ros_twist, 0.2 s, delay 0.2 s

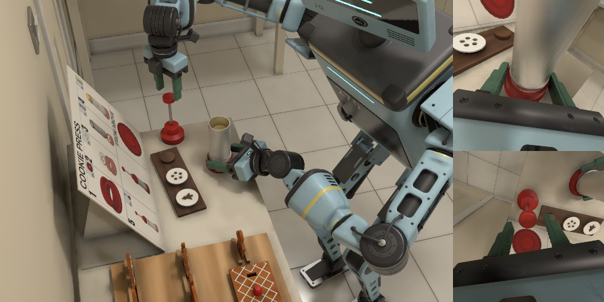R 521 -294 168, -1 1 -100, -27 96 1, 54. L 466 -138 27, 37 -85 -37, -92 -40 -1, 67. Base. Camera 1039 791 1135, -38 -60 -71, -84 54 -1

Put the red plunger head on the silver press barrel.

right_twist: {linear: {x: 0.001, y: 0.002, z: -0.081}, angular: {x: 0.00, y: 0.00, z: 0.00}}
right_gripper: {position: 0.046}
left_twist: {linear: {x: 0.000, y: 0.000, z: 0.000}, angular: {x: 0.00, y: 0.00, z: 0.00}}
left_gripper: {position: 0.058}
cmd_vel: {linear: {x: 0.000, y: 0.000}, angular: {z: 0.00}}
